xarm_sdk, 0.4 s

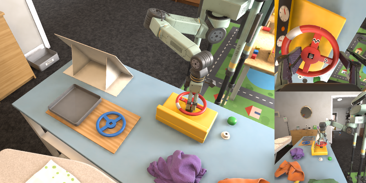R 610 138 99, 0 0 -100, -87 -49 0, 101. Base. Camera 1264 410 890, -48 -48 -74, -69 73 -2
arm.set_servo_cartesian([610.5, 138.1, 99.0, -179.8, 0.0, -60.3])
arm.set_gripper_position(713)
base.move(0.0, 0.0, 0.0)

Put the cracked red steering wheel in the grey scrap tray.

arm.set_servo_cartesian([609.9, 137.3, 141.3, -179.7, 0.0, -60.3])
arm.set_gripper_position(647)
